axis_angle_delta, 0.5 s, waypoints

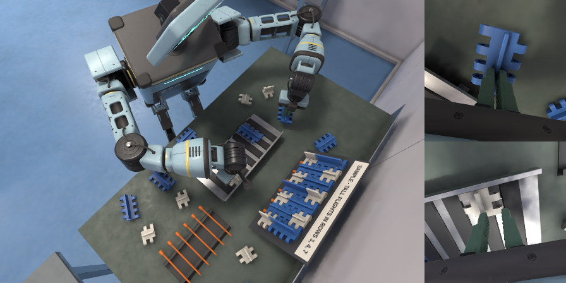R 559 -16 94, -1 -1 -100, 33 -94 0, 20. L 424 361 73, 1 -1 -100, 67 74 0, 5. Base. Camera 762 -196 962, -38 20 -90, 48 88 -1

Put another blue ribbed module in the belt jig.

right position: 0.6 -8.3 0.4; rotation: 0.00 -0.01 -1.00 31.4; gripper: 2.4
left position: 1.9 -6.5 3.6; rotation: 0.01 0.01 -1.00 27.5; gripper: 0.0
base: 0.0 0.0 0.0
